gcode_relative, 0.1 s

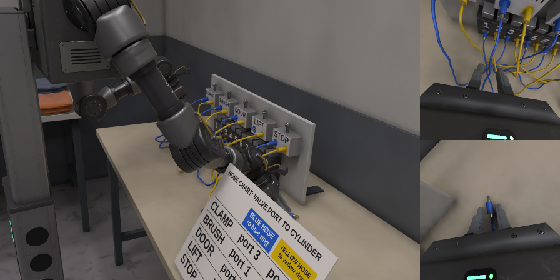R 582 -362 17, 46 -45 -76, -69 -72 0, 26. L 529 221 198, 50 -6 -87, -11 -99 0, 30. Base. Camera -190 -1161 687, 48 80 -37, 86 -51 3

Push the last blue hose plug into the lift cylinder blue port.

T1 G91 G1 X0.0 Y0.0 Z0.0 A0.0 B0.0 C0.0 S0.0
